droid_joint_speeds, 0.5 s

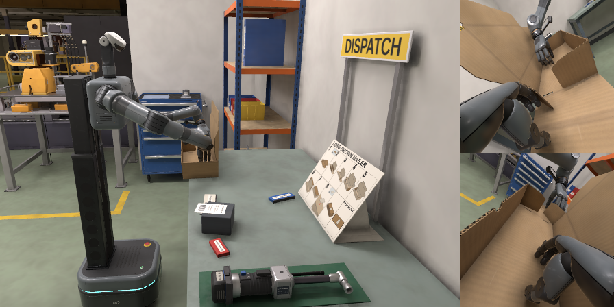R joints 60 47 -84 80 -70 35 128, 518 -15 868, 0 -1 -100, 20 98 0, 55, tips 16 13 123, 27 88 124, 6 81 124, -16 84 121. L joints 11 33 7 90 77 -84 -66, 538 321 884, 9 -19 -98, -40 89 -21, 52, tips 17 -13 124, 27 -81 124, 6 -81 124, -16 -81 121. Torso joints 726. Base. Camera 497 -1814 1522, 10 94 -31, 100 -10 1

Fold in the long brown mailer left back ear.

[0.00, 0.00, 0.00, 0.00, 0.00, 0.00, 0.00, 0.41, 0.000, 0.000, 0.000, 0.000, 0.000, 0.000, 0.000, 0.000, 0.000, 0.000, 0.000, 0.000, -0.05, -0.16, -0.06, 0.15, 0.22, -0.10, -0.14, 0.45, 0.000, 0.000, 0.000, 0.000, 0.000, 0.000, 0.000, 0.000, 0.000, 0.000, 0.000, 0.000, 0.000, 0.000, 0.000, 0.000]
